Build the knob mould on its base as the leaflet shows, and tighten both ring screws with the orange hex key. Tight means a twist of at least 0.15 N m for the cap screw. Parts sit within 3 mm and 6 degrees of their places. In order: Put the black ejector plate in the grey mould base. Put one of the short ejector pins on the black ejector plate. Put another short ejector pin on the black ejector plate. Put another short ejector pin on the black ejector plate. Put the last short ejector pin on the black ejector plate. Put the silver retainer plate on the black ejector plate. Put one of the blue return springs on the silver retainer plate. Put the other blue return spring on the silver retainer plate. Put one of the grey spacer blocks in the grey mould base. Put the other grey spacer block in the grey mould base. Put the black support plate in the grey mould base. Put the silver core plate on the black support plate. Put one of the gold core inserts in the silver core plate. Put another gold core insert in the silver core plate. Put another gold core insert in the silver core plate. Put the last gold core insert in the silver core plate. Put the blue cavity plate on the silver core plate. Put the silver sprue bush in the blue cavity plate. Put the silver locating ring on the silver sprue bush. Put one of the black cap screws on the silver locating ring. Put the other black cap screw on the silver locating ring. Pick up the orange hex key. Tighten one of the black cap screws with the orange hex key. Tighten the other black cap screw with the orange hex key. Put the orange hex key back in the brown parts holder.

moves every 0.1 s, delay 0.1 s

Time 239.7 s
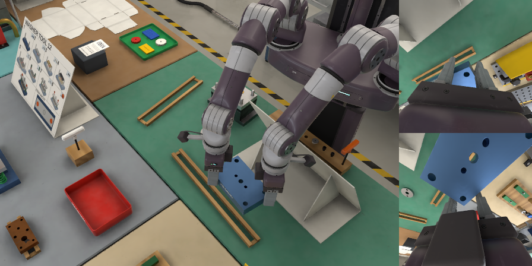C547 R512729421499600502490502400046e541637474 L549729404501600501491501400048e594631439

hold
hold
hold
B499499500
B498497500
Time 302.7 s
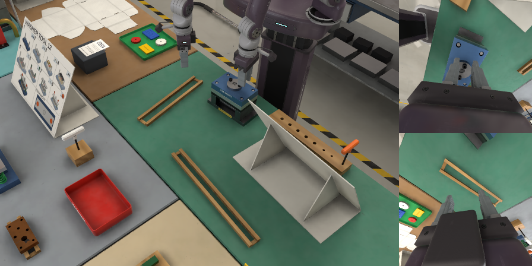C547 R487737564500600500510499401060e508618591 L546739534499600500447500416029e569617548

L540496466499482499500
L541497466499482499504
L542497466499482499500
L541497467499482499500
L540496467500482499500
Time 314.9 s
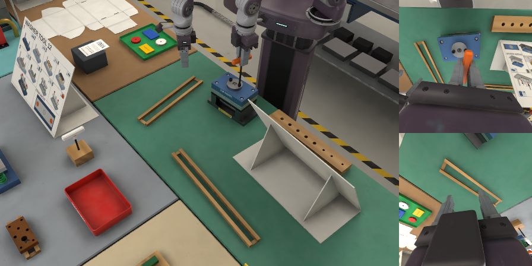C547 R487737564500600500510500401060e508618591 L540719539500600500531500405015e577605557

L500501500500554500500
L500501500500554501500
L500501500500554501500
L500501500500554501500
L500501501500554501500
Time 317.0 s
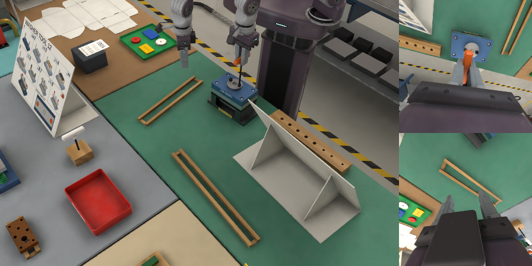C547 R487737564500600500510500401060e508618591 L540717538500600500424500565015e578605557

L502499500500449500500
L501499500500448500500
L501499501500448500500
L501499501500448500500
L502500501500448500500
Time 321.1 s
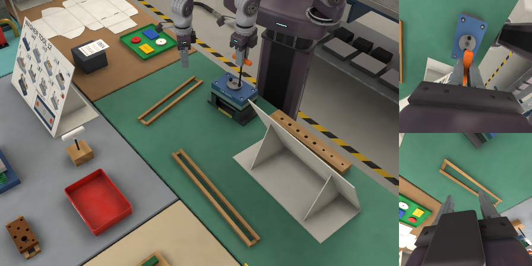C547 R487737564500600500510500401060e508618591 L540719539500600500571500571015e577606557

L501500501500554500500
L501500501500554500500
L502500500500554501500
L501500500500554501500
L501500500500554500500
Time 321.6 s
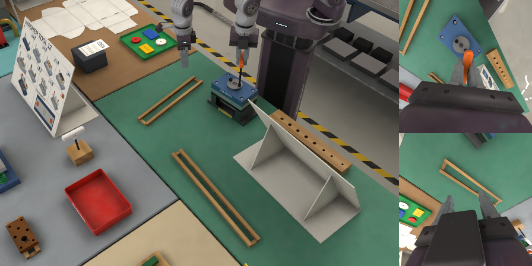C547 R487737564500600500510500401060e508618591 L540719539499600500594501467015e577605557

L500500500500555500500
L501500500500554500500
L501500500499554501500
L501500500499554501500
L500500499500554501500
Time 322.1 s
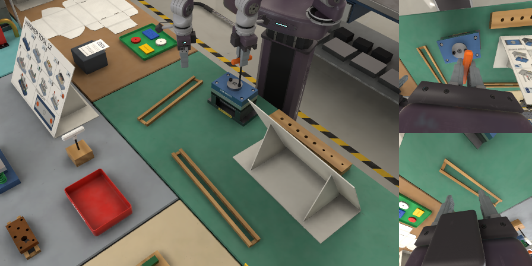C547 R487737564500600500510500401060e508618591 L540719538500600500531500405015e577606557

L500500499500555500500
L500500499499554501500
L500500500499554501500
L500500500499554501500
L499499501500554501500
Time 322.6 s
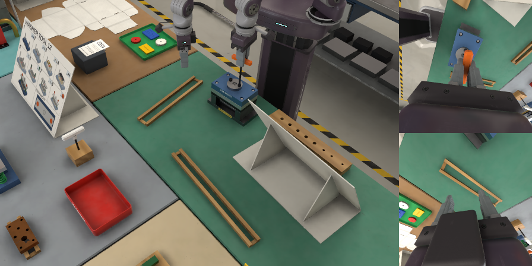C547 R487737564500600500510500401060e508618591 L540719538500600501435501424015e577606557

L499499501500554501500
L500499501500554501500
L500499501500555501500
L500499502500554501500
L500499501500554501500
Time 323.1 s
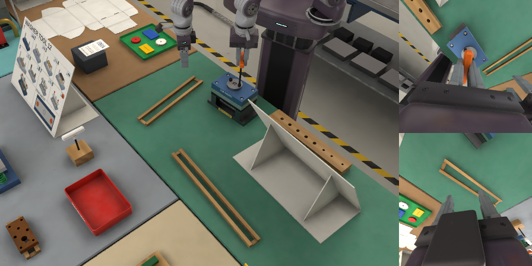C547 R487737564500600500510500401060e508618591 L540719538501600500401501517015e577606557

L500500501500550501500
L500500501500531501500
L500500501500511501500
hold
hold
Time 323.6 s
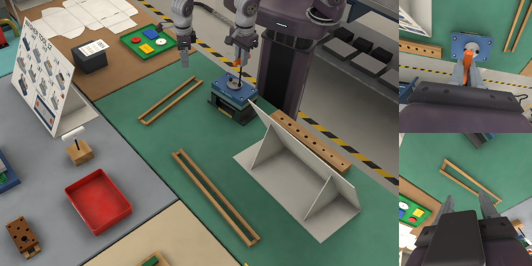C547 R487737564500600500510500401060e508618591 L540719538501600500435501576015e577606557

L500496501
L500493501500496501500
L500492501500478501500
L501495501500459501500
L502499500500450500500
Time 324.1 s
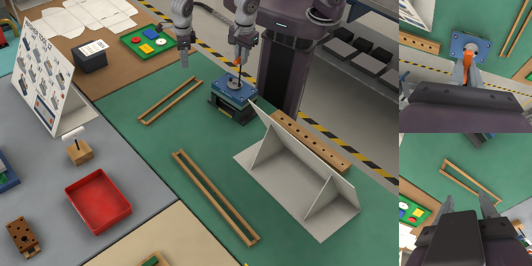C547 R487737564500600500510500401060e508618591 L539717538500600500419500559015e578605557

L502499500500448500500
L501499500500448500500
L501499500500448500500
L502499500500448500500
L502499501500448500500
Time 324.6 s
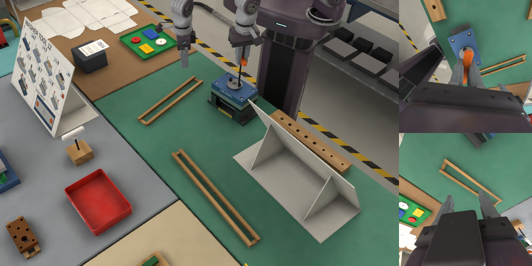C547 R487737564500600500510500401060e508618591 L540717538500600500410500457015e578605557

L501499501500448500500
L501499501500448500500
L502499501501448500500
L502499501501447500500
L501499501500448500500
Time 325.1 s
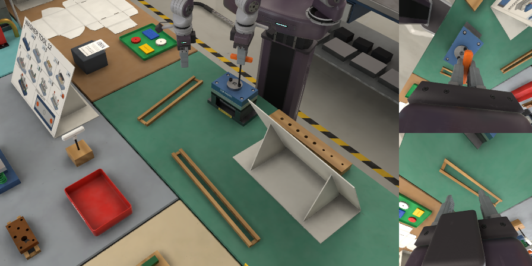C547 R487737564500600500510500401060e508618591 L540717538500600500486500401015e578605557

L501499502500448500500
L501499502500448500500
L502499501500448500500
L502500501500447500500
L501500501500448500500
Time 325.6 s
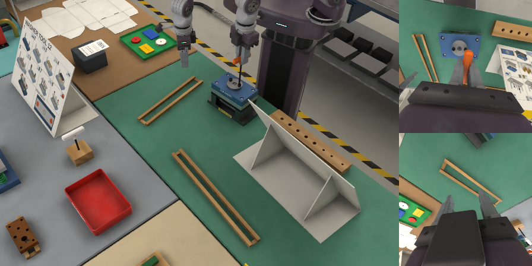C547 R487737564500600500510500401060e508618591 L540717538500600500569500427015e578605558

L501499501500448500500
L500498501500448501500
L500499501500448501500
L501499501500448500500
L501499501500448500500
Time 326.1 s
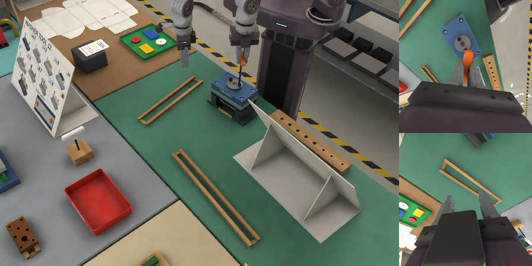C547 R487737564500600500510500401060e508618591 L540717539500600500599500517015e578605558

L500499501500447500500
L499499500500448500500
L500499500500450500500
L501499500500461501500
L501499501499475501500
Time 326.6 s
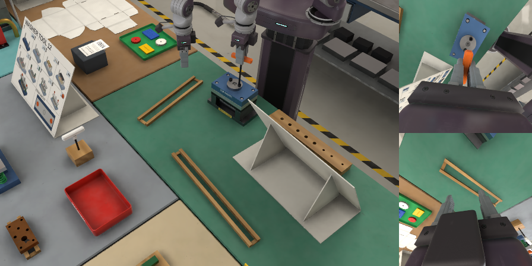C547 R487737564500600500510500401060e508618591 L540717539500600500543500590015e578605557

L501499501500487500500
L501499501500494500500
L501499500500498500500
hold
hold
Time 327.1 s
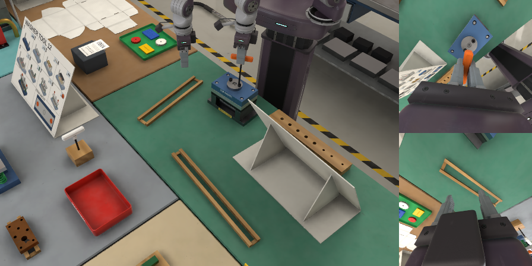C547 R487737564500600500510500401060e508618591 L539717539500600500526500597015e578605558

L501500500
L502501500
L502503500
L501505500500503500500
L501504501500522500500
L502503501500543500500
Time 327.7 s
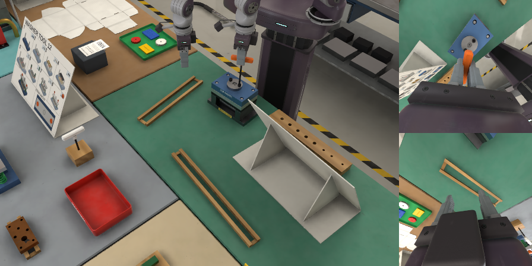C547 R487737564500600500510500401060e508618591 L540719538500600500532500595015e577606557

L502501501500552501500
L502501501500554501500
L502501501499554500500
L501501500500554500500
L501501500500554500500
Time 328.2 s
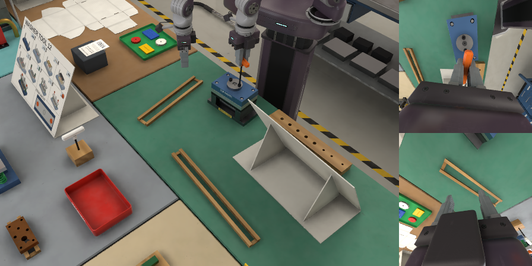C547 R487737564500600500510500401060e508618591 L540719539500600500593500536015e577606557

L502501500500554500500
L502500500499555500500
L501500500499555500500
L501500500499554500500
L501500500499551501500
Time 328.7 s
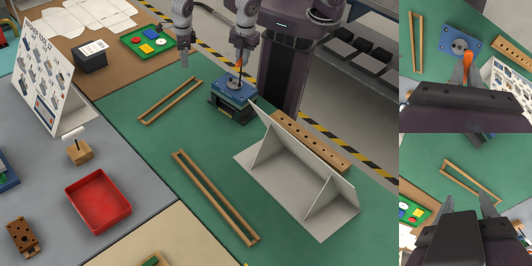C547 R487737564500600500510500401060e508618591 L540719538500600500573500431015e577606557

L501500500500539501500
L501500500500525500500
L500500500499519500500
L501500500499518500500
L501500500499518501500
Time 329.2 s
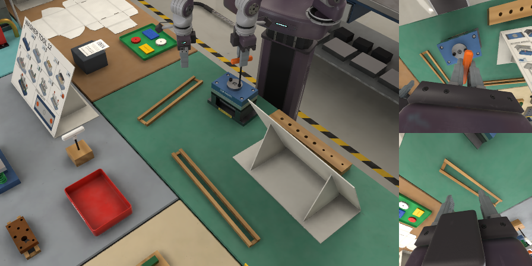C547 R487737564500600500510500401060e508618591 L540719538501600500522500402015e577606557

L501500500500520501500
L501500499500532500500
L500501499500546500500
L500501499499553501500
L501501500499551501500
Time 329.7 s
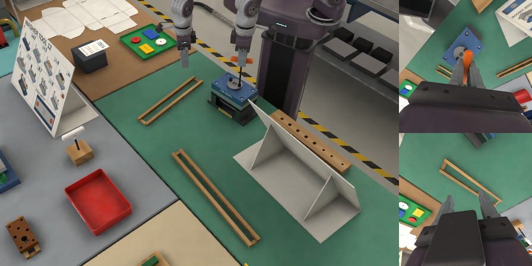C547 R487737564500600500510500401060e508618591 L540719538501600501470501405015e577606556

L501501500499539501500
L501501500499525501500
L500501500499519500500
L500501500500518500500
L501501500500518501500
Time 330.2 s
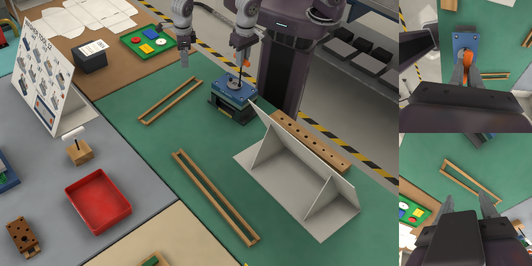C547 R487737564500600500510500401060e508618591 L540719538500600500418500443015e577606557

L501501500499520501500
L501501500499533501500
L500501500499544500500
L500500500499537500500
L501500500500525501500
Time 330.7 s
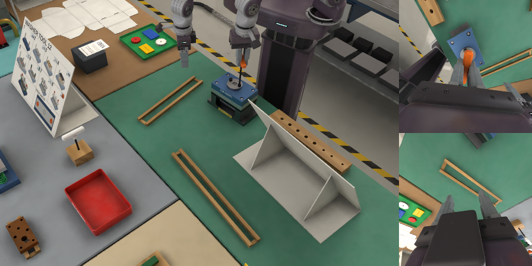C547 R487737564500600500510500401060e508618591 L540719538501600500400501501015e577606556

L501500500500519501500
L501500500499518501500
L501500501499518500500
L501500500499517500500
L501500500499517500500
